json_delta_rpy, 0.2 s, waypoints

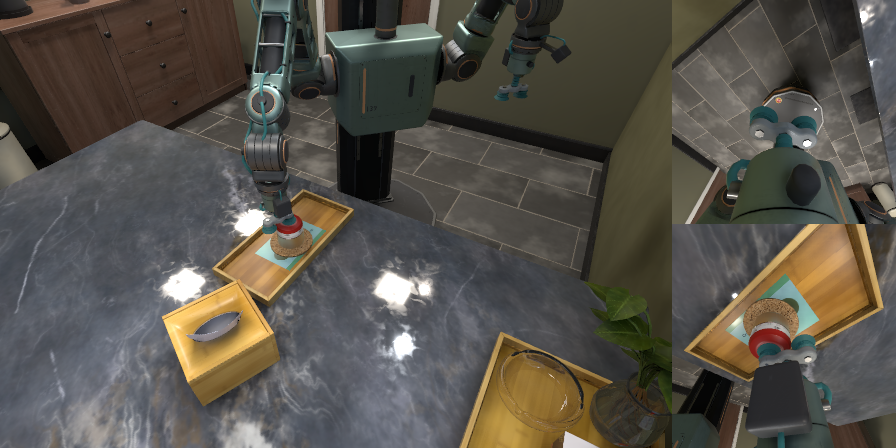R 551 -399 73, 1 0 -100, 34 -94 1, 40. L 439 180 250, 0 0 -100, 0 -100 0, 40. Camera 1184 -402 646, -72 15 -68, 23 97 -2

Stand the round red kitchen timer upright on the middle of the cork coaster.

{"right": {"position": {"x": 0.1, "y": -0.1, "z": 12.8}, "rotation": {"roll": -0.1, "pitch": 0.0, "yaw": 0.0}}, "left": {"position": {"x": 0.3, "y": 0.1, "z": -0.1}}}
